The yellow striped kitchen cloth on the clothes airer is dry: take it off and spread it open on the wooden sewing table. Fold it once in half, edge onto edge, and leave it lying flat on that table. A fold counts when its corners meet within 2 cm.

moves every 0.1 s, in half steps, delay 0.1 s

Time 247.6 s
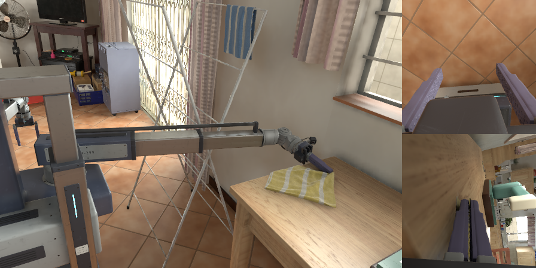C525 R628638479552515416481406472002e571628526 L285691602500600500588500547080e289628577

R496490497498500498500
hold
hold
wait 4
R495498505
R492498513500498498500
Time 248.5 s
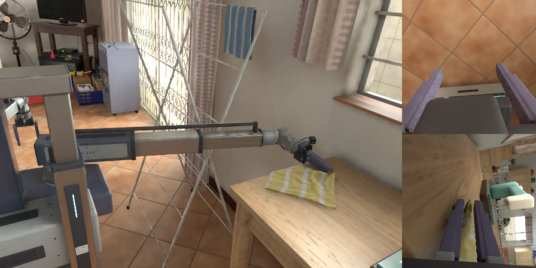C525 R628637479552513416480406473014e571628526 L285691602500600500588500547080e289628577

R484496524503494496500
R480494531503492494500
R478492535504490490500
R478488533504490489500
R479488525504492489500
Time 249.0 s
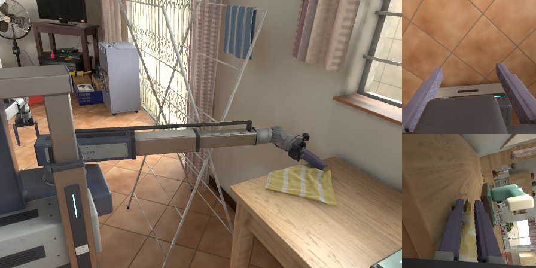C525 R624636486559512420477408470015e563628530 L285691602500600500588500547080e289628577

R485488518504494490500
hold
R495494503
hold
hold
R498490498506502489485
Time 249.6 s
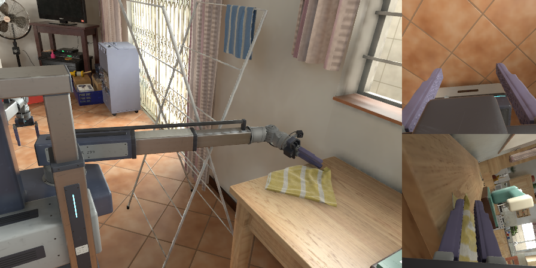C525 R622635488561510422474409468015e559628531 L285691602500600500588500547080e289628577

R499486496512504476500
R497482491521508461500
R496480487527510450500
R495480483532510445500
R495480483532510443500
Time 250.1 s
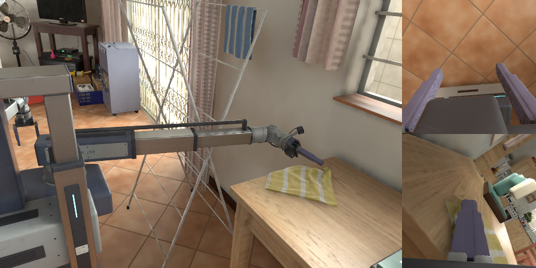C525 R622632486559505419445430455000e560628530 L285691602500600500588500547080e289628577

R497482481532510443500
R498484479532512443500
R499490473532514445500
R499498473534516447500
R499512471535520453500
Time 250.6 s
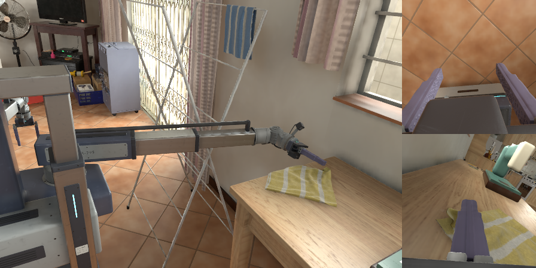C525 R621630480551503414417477449000e565628528 L285691602500600500588500547080e289628577

R500526476535520463500
R499528484526516480500
R499524492517506495500
R498518498510502504500
R498516500509500506500
